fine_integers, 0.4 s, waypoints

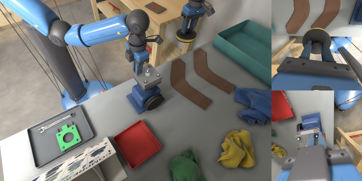R 594 -51 1080, 0 0 -100, -88 47 0, 15. L 688 298 1107, 0 0 -100, -60 -80 0, 36. Base. Camera 827 -452 1589, -29 49 -82, 86 51 0
59433,-5133,108027,16218,-26895,-24,1469,68848,29842,110705,29747,-10007,21,3613,0,0,0

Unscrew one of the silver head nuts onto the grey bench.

59354,-5067,108090,16774,-26543,-37,22,68835,29831,110747,29746,-10004,40,0,-5,-1,-2
